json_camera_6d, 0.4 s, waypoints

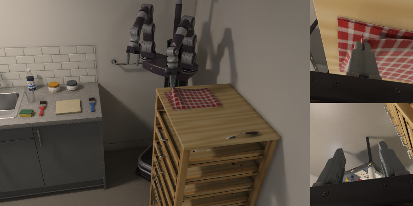R -161 -286 2049, -11 97 23, 98 14 -12, 61. L 120 -119 1916, 1 97 23, 97 -7 23, 3. Camera 1334, 5 -85 -52
{"right": {"position": [-0.161, -0.286, 2.049], "rotation": [0.145, -0.213, 0.966, 0.984, 0.136, -0.117], "gripper": 0.061}, "left": {"position": [0.120, -0.119, 1.916], "rotation": [-0.243, -0.224, 0.944, 0.970, -0.069, 0.233], "gripper": 0.003}}

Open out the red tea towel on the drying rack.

{"right": {"position": [-0.061, -0.253, 1.999], "rotation": [-0.039, -0.201, 0.979, 0.999, 0.030, 0.046], "gripper": 0.061}, "left": {"position": [0.233, -0.125, 1.808], "rotation": [-0.197, -0.122, 0.973, 0.980, -0.054, 0.192], "gripper": 0.005}}
